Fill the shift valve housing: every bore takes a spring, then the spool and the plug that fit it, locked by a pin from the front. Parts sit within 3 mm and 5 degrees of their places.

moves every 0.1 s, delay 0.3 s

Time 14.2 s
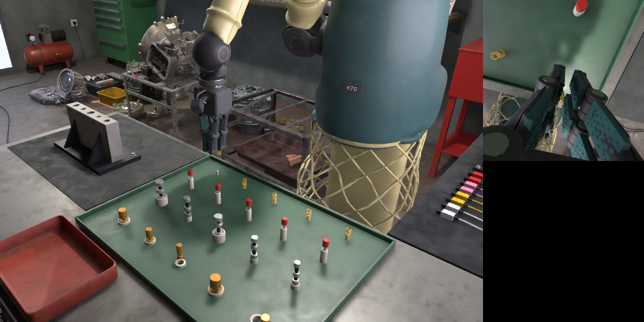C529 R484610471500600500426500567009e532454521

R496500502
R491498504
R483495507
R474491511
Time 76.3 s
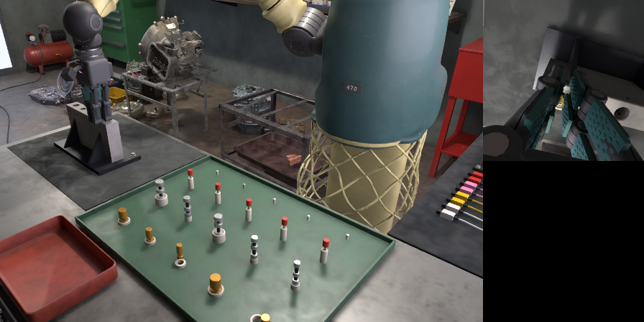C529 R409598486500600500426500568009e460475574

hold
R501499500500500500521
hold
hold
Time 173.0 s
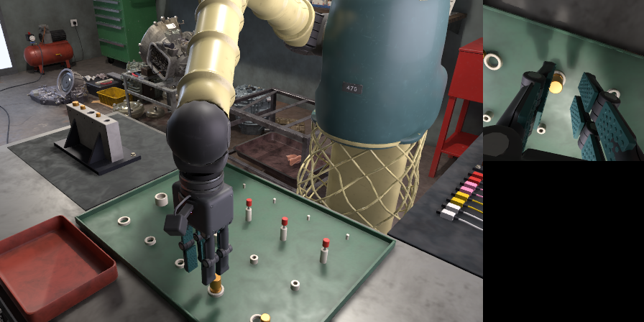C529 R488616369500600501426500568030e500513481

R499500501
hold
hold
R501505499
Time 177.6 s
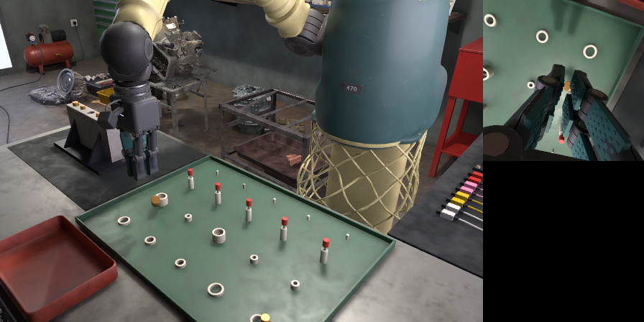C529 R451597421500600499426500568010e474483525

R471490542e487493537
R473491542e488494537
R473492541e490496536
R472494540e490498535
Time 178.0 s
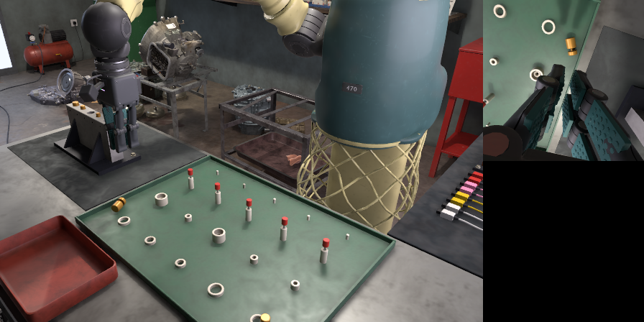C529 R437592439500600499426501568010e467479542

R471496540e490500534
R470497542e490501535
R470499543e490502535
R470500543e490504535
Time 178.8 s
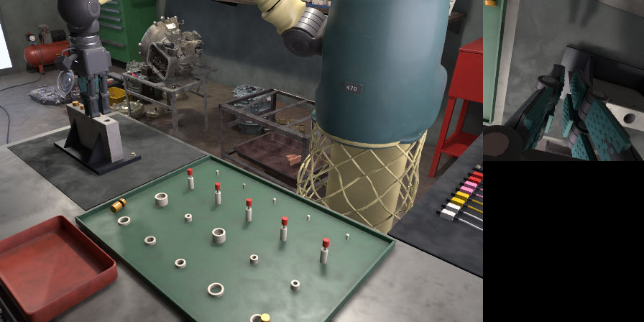C529 R412588476500600499426501568010e457478575

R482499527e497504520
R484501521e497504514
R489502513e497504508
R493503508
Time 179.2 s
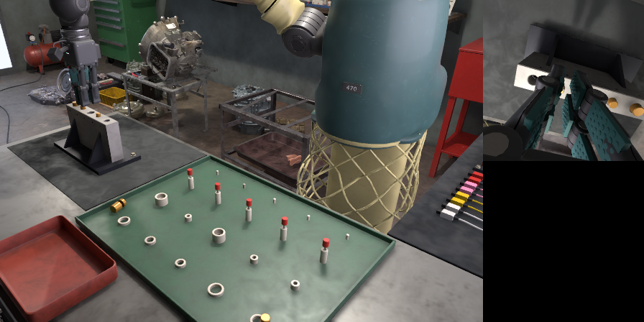C529 R400587494500600499426501568010e454480589

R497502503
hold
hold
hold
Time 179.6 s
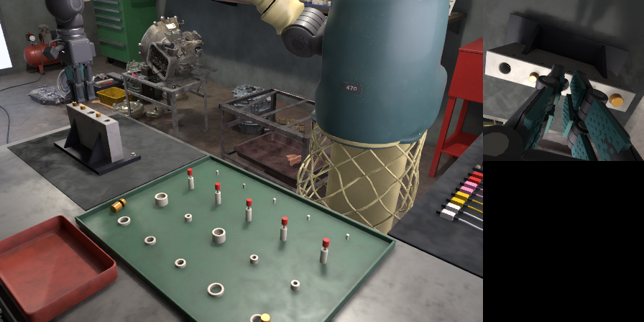C529 R395589501500600500426500568010e453482594

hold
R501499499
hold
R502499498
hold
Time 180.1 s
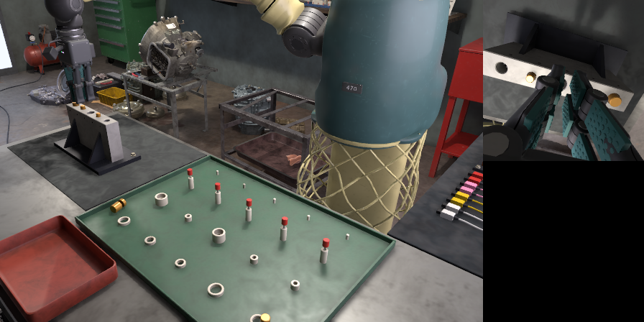C529 R394589501500600500426500568010e453482594

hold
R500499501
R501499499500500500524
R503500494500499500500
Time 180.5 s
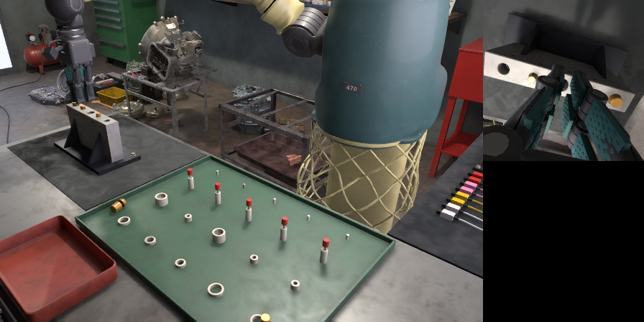C529 R395589500500600500426500568010e453482594

R507499486500498500500
R511498477500498500500
R515499469500497500500
R520500461500495500500e502499472
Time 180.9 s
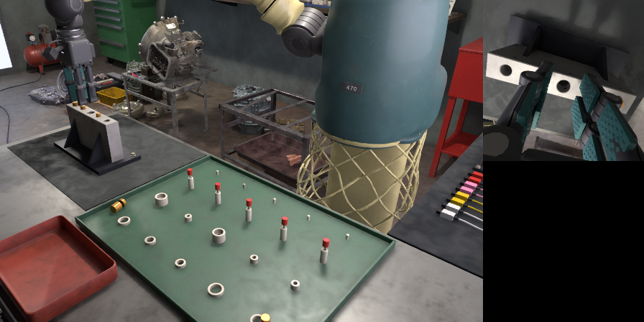C529 R395589498500600500426500567034e453482593

R522501457500495500500e502500468
R521500454500495500500e503500465
R521498453499495500500e504501464
R524497452499495500500e506501464
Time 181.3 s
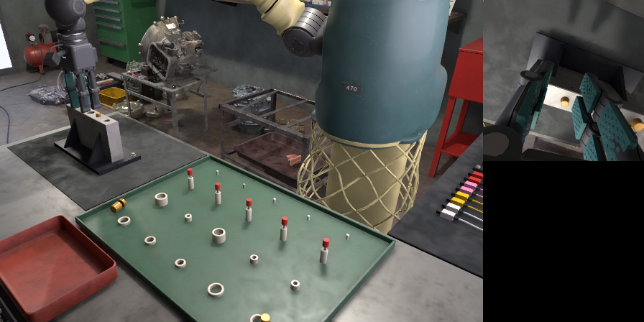C529 R402589484500600500422500563034e454481583

R524502454499495501500e506503464
R523512455499495501500e504507462
R520521459500495500500e502512462
R518527462500495500500
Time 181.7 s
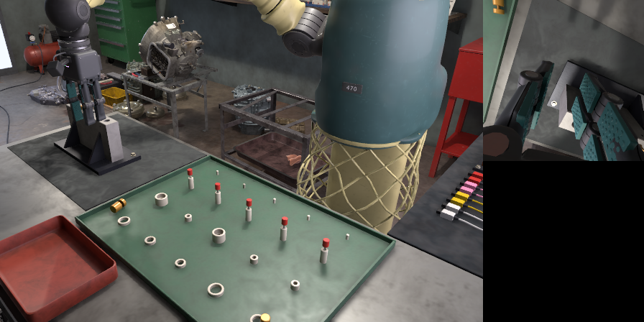C529 R412588463500600500418500557034e456482566

R517531462499496500500
R516531461499496500500
R516530464499496500500
R516530468499496500500
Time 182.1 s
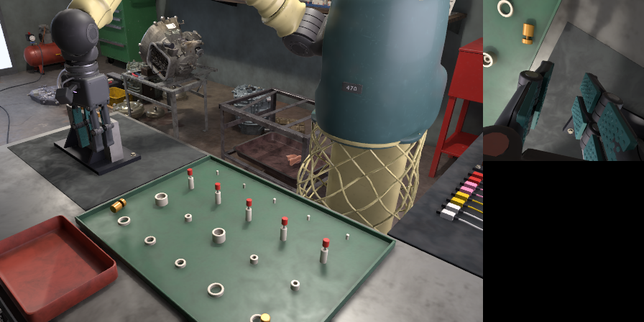C529 R420598446500600501414499550034e457486549

R513529475499497500500e500520475
R510528482499498500500e498519481
R506524489
R504518494
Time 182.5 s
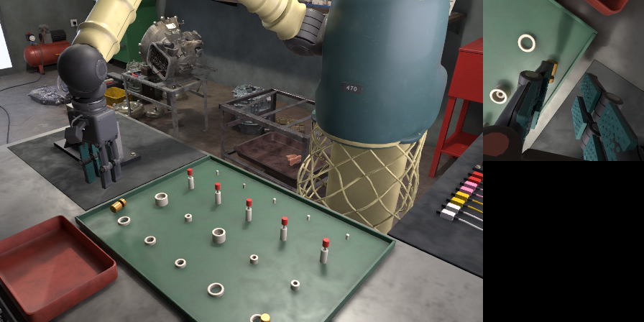C529 R427611430500600501411500545034e459495532

R502509498
R501503500
R499500501
R499500501
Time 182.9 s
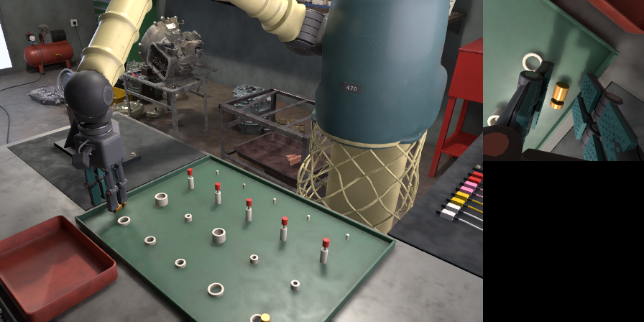C529 R430621426500600500410500544034e459501525

hold
hold
R500503496500499500493
R499507493500499500491
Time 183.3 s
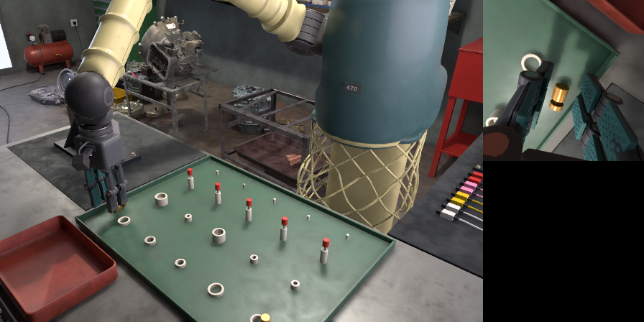C529 R430621426500600500410500544034e459502525

R498510493
R498509495
R500507498
R501507499
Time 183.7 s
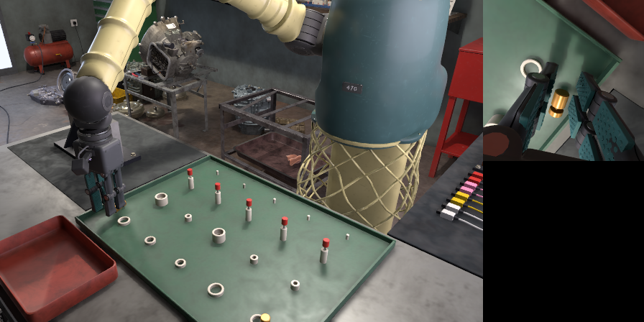C529 R429623424500600500410500543025e459503524

R501506500
R501504500
hold
hold
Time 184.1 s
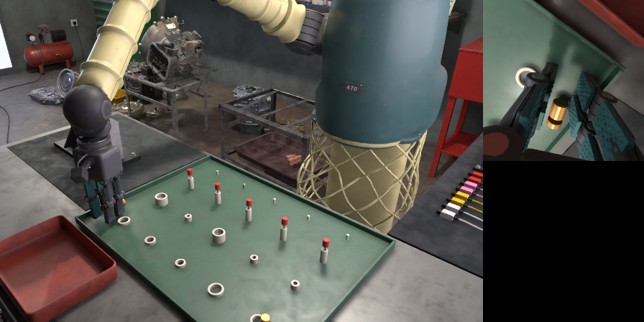C529 R429627423500600500410500543025e458506522

R500499500500500500485
R500500500
hold
hold
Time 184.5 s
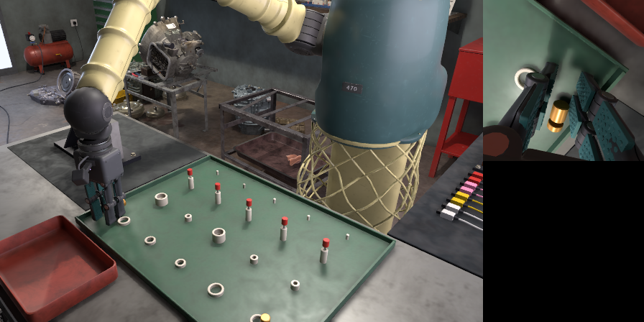C529 R429628423500600500410500543025e458506521

R500500500
R500496500500500500492
R500489501
R500481501
R500476501e501490507
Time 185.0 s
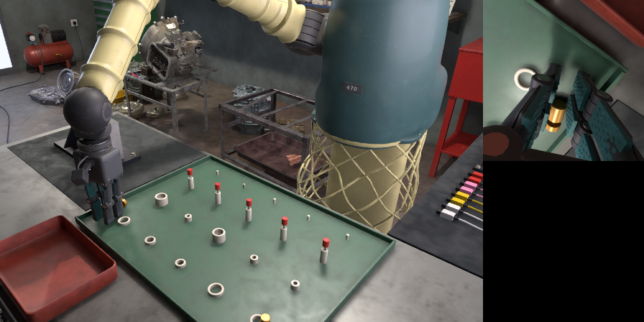C529 R429628423500600500410500543018e458506521

R501476500e501491506
R501480499e502492504
R500486499e502495502
R500491499e501497501
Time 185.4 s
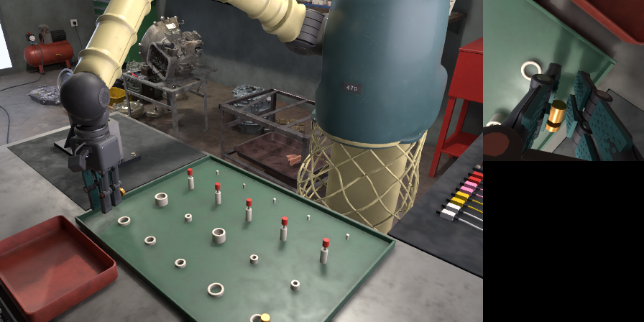C529 R429619424500600500410500543018e459503524

Re501499501
hold
hold
hold
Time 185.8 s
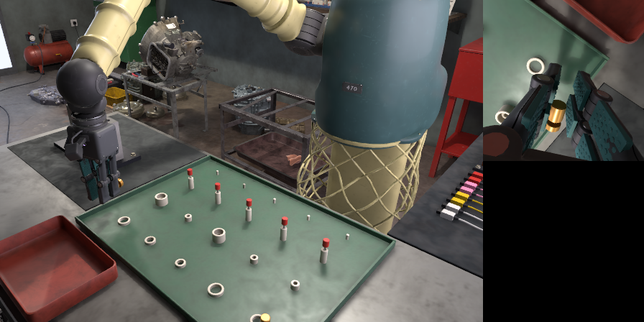C529 R429614423500600500410500543018e460500525

R500492501
R499486502500500501500
R499485505497499502500
R498488510494498503500
R494488518491498504500
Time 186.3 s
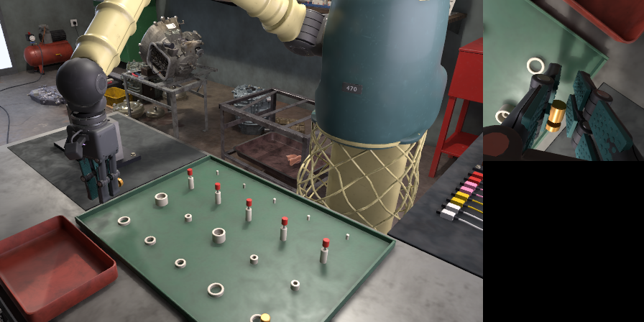C529 R428613423500600500410500543018e460500526

R491487523488497505500
R489481528485497506500e490478555
R488476532484497507500
R489474533483497507500
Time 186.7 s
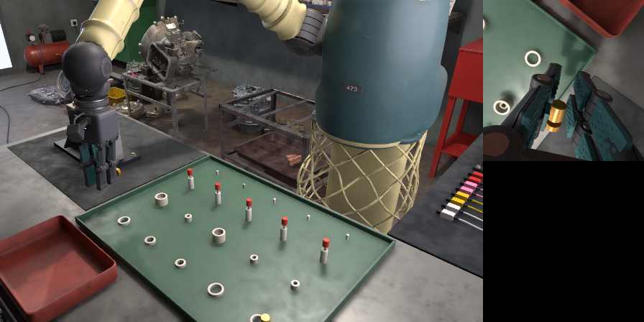C529 R427608428496600491409500541018e459493534

R490474533484498506500
R489474533484499506500
R488475533484499506500
R487477534484500506500
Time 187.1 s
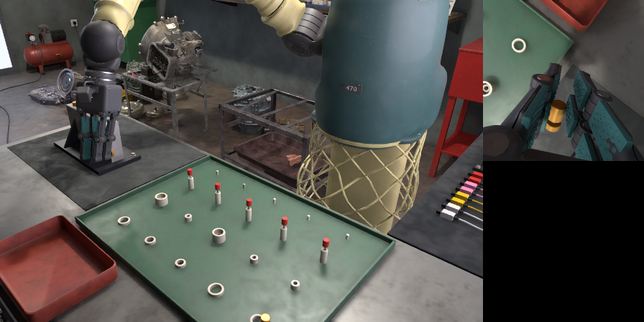C529 R422598441487593467407500537018e457483559

R487480533484501507500
R489487532484502507500
R490494531484504507500
R489498533484505507500e549461458
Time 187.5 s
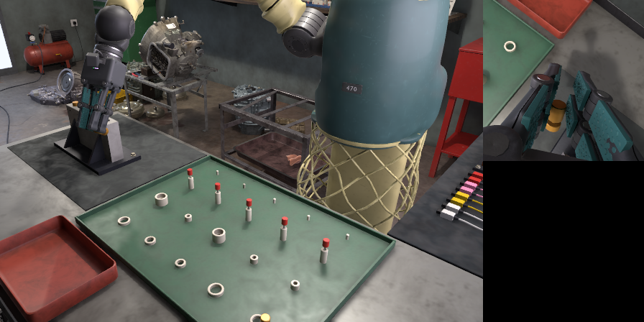C529 R416588455479581445407500536018e459475583

R489498534484505508500e534476464
R488500535484507508500
R488501533485508508500
R489500529485508508500
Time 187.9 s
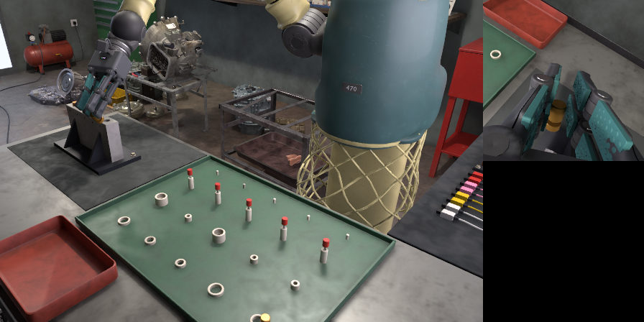C529 R411584470469562428408500540018e476460579

R490500527485508509500
R490502529486509509500
R489503529487509509500
R489502526487509509500
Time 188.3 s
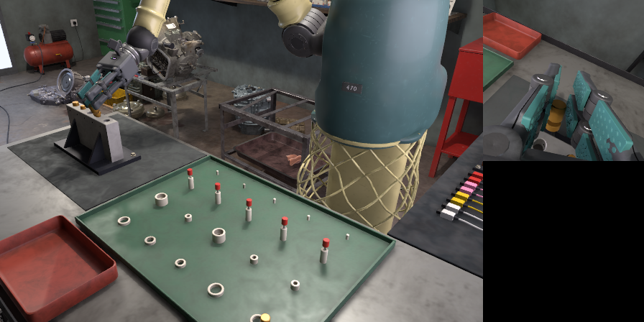C529 R406584484455540420413500549018e479458573

R490502523488509509500
R492503520491507508500
R493504516493506507500
R496504511495504505500
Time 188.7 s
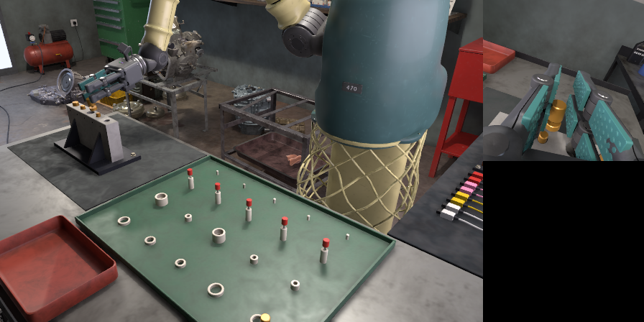C529 R402584497441517421420500560018e471464575

R498504506496503503500
R500502502
hold
hold
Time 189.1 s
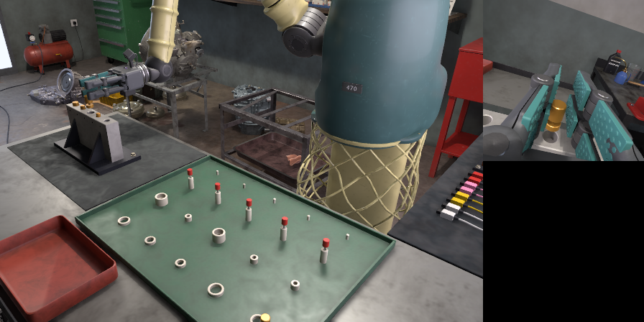C529 R399586505433502426426499567018e464471578

hold
R501505499500500499500
R501510498499500499500
R500511499
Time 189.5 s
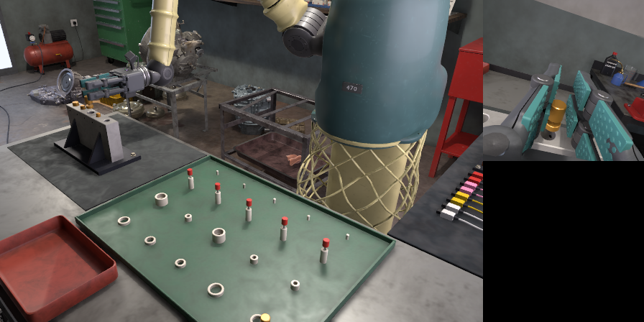C529 R399586505432500426426500568018e462472578

R500509500
R501510499
R501514499
R500512499
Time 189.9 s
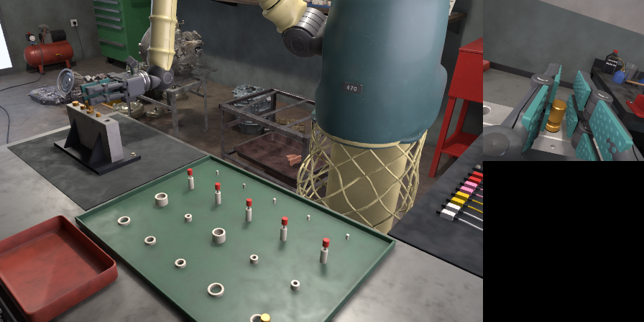C529 R398590505432500427427501568018e459475578

R500508500
R501502499
hold
hold
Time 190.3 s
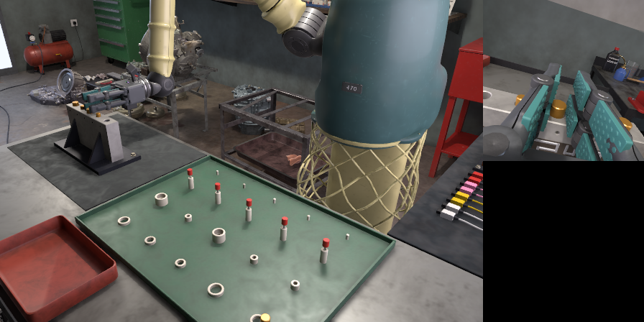C529 R398595505432500426426501568018e456479576

R501500499500499499514
R501500499500499499512
R500499499500500500500
R500499501
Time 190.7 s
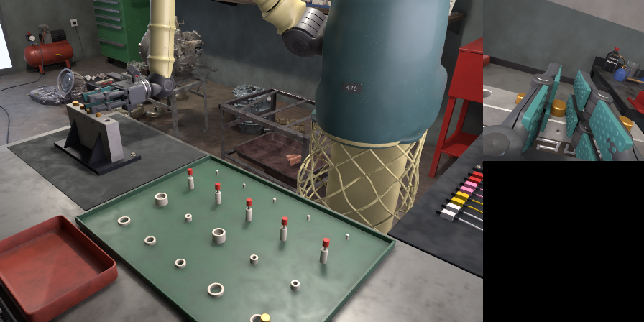C529 R399596505432500427427501568018e455480576

R501498501
R501492500
R501486497500501500500
R506486491502502498500
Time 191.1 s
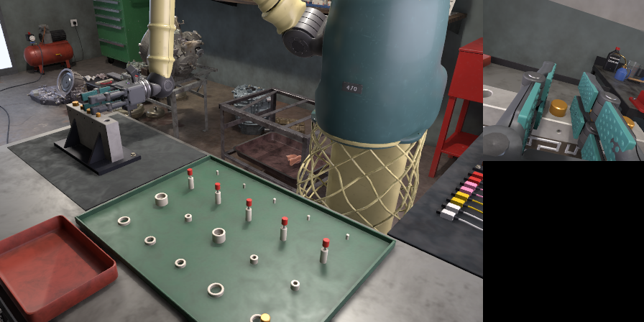C529 R399596505432500426426501568030e455480576

R512490483504504496500
R520493472505506495500
R526496463507508493500
R529498458508510491500
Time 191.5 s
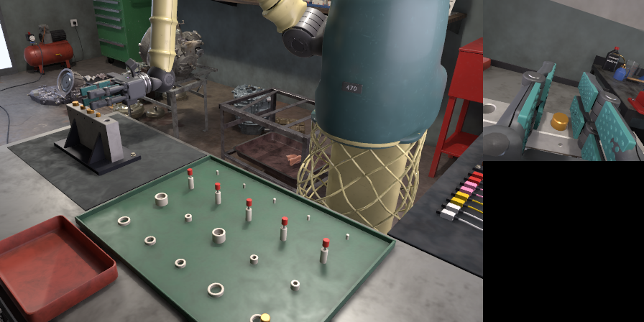C529 R400591502431503428428502569030e459476576

R531497457508510491500
R533497455508510490500
R535498454508509489500
R535500454508508489500
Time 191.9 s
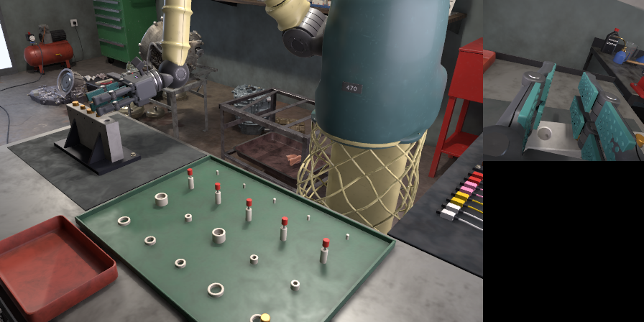C529 R411589486424518438437502578030e472467561

R534502455508508488500
R533504455507508488500e557493458
R531505457507507488500
R530507458507505488500
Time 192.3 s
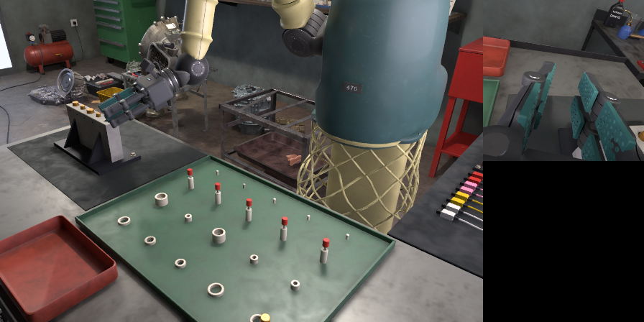C529 R425590466420537452448501586030e494459539

R531508457506504488500
R529508459505503489500e552510464
R525507462505503490500e533510476
R523506463504502490500e509507488
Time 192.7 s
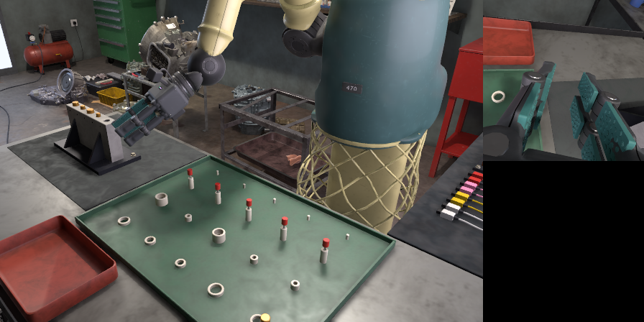C529 R439592447424555464457501590030e519458520

R524506464504500490500e480504501
R526506463504500489500e460504508
R529508460505499488500e453509506
R531510456505498488500
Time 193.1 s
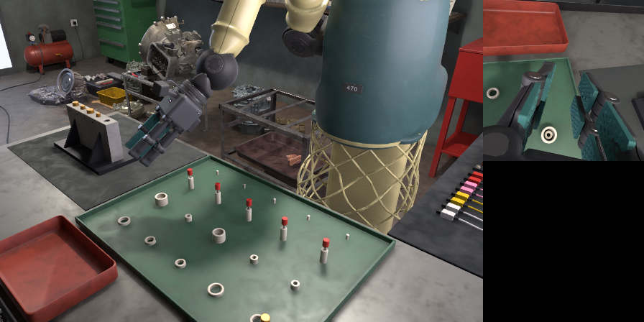C529 R450595430432567470460500592030e534462509

R532511454506497488500
R533511453506496488500e457529490
R531509455505495488500e464531486
R531508456505494488500e468534484
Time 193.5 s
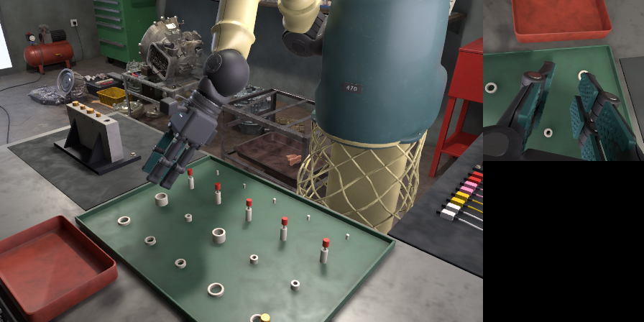C529 R463599412445580475459500591030e516467510

R530509455506493488500e473538480
R530511454507492488500e479544475
R530511453507491489500e485547472
R530509454506491489500e492548470
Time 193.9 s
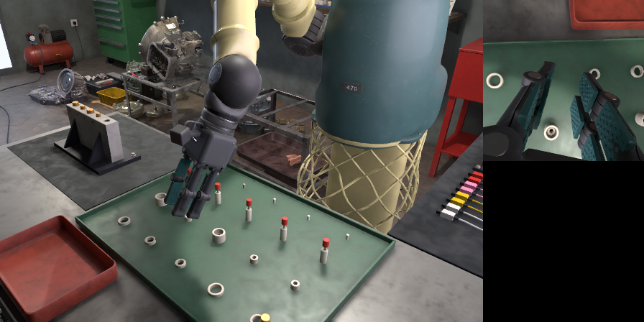C529 R478603392463590480452500588030e500480504

R530507456506491490500e500548468
R531507457507490490500e509551466
R531507459507490491500e517552464
R529508462507491492500e525552465
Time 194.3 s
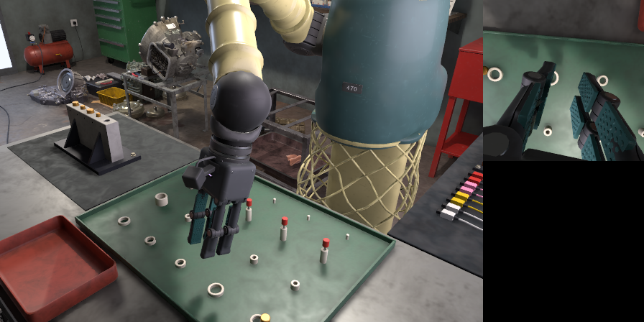C529 R491607372481597486441500581030e494500492

R524513468506492494500e529551469
R519519475504494496500
R513519483503496497500
R509514489502497499500
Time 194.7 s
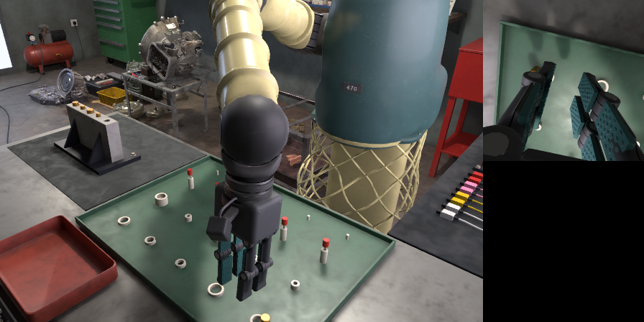C529 R503610355496600496430500572030e501523476

R505508495
hold
hold
hold
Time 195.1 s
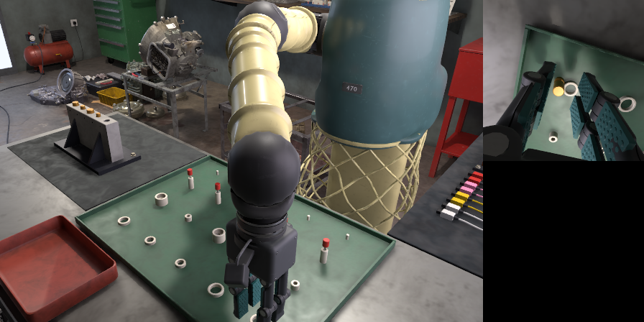C529 R509617348500600501426500567030e512540467

hold
R500500500
R498500501
hold
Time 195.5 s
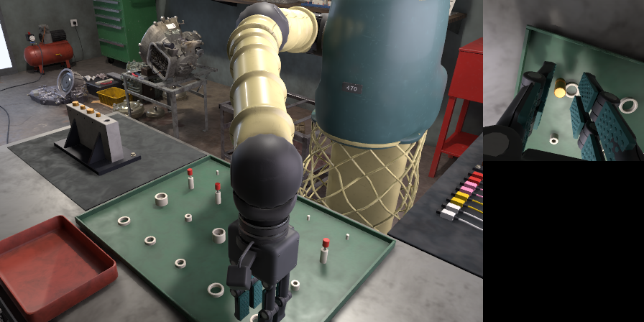C529 R509617348500600500426500567030e512541467

hold
hold
R500505499
R499510498
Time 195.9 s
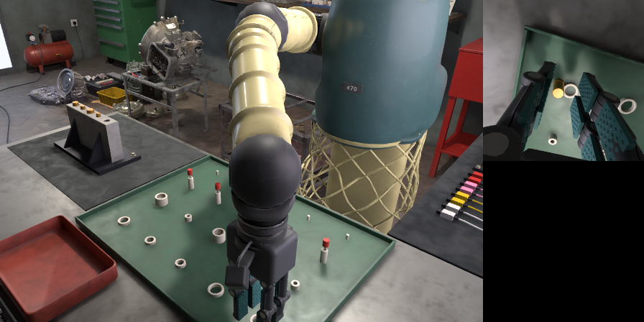C529 R508617348500600500426500567030e512541467

R500513498
R501510499
R501506500
hold
R501501500
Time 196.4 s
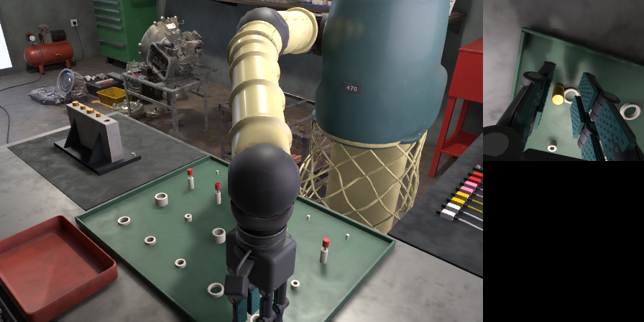C529 R508621347500600500426499567030e512544466

R501500500500500499478
hold
hold
R500500500
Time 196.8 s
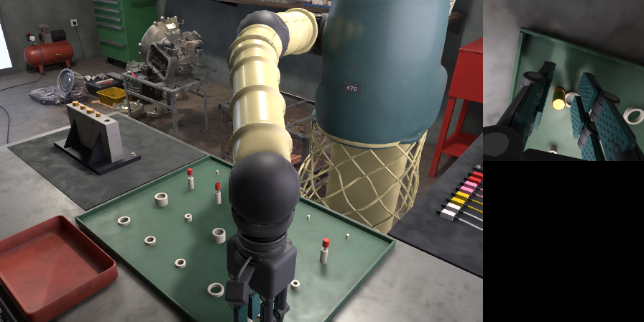C529 R508623347500600500426500567030e512545466

R500499500
R501496500
R501490500
R500481500
R500475500
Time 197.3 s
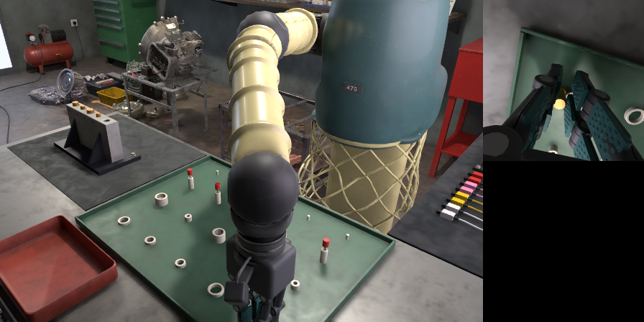C529 R508622347500600500426500567014e512545466

R500476500
R500481501
R500487500
R499491500
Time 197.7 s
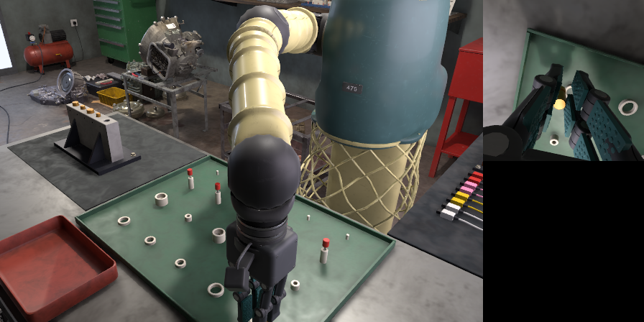C529 R508615347500600500426500567014e512542467

hold
hold
hold
hold
